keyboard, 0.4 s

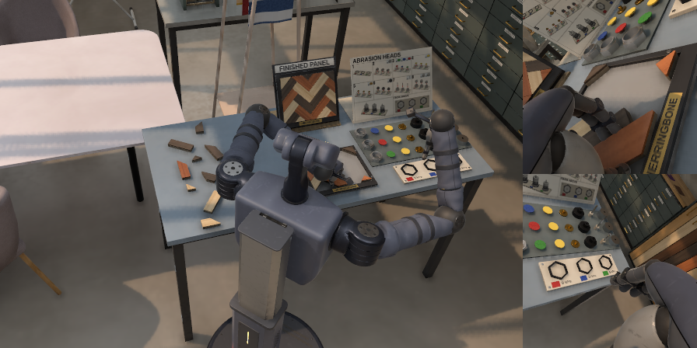R 637 1170 1288, 0 100 0, 52 0 85, 96, tips 15 -12 123, 21 106 124, 4 106 125, -13 107 122, -28 104 102. L 370 1496 1432, 10 97 20, -46 22 -86, 31, tips 15 -22 124, 24 -68 125, 7 -68 125, -10 -42 56, -22 -42 51. Base. Camera 1530, 3 72 69, 100 -5 0

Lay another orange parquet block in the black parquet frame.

L> z9 thumb 0 10 1 index 0 -8 1 middle 0 -8 1
